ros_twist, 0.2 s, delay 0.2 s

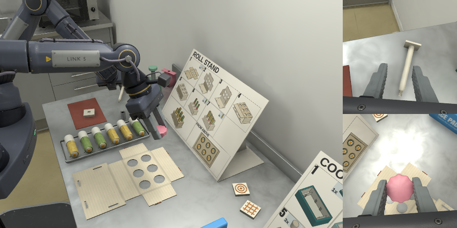R 624 -299 1094, 34 -22 -91, -54 -84 0, 36. L 505 222 958, 10 69 -72, 100 -7 7, 36. Base. Camera 537 -944 1610, 15 80 -58, 98 -19 -1

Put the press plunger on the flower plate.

right_twist: {linear: {x: 0.000, y: 0.000, z: 0.000}, angular: {x: 0.00, y: 0.00, z: 0.00}}
right_gripper: {position: 0.032}
left_twist: {linear: {x: 0.024, y: 0.021, z: -0.014}, angular: {x: 0.09, y: 0.08, z: -0.17}}
left_gripper: {position: 0.036}
cmd_vel: {linear: {x: 0.000, y: 0.000}, angular: {z: 0.00}}
